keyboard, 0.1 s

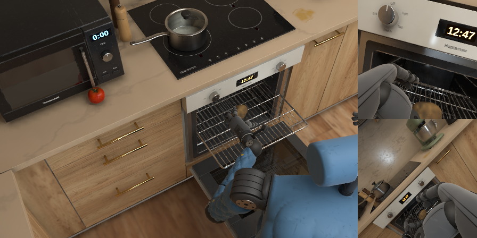R 547 1126 788, -96 24 11, 15 14 98, 96, tips 17 -13 122, 29 106 124, 6 107 125, -18 107 121. L 216 1445 1091, 34 55 76, 82 23 -53, 96, tips 17 13 122, 29 -105 124, 6 -106 125, -18 -107 121. Camera 2115, -4 80 60, 100 5 0

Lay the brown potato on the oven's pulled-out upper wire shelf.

L> d6 r3 s13
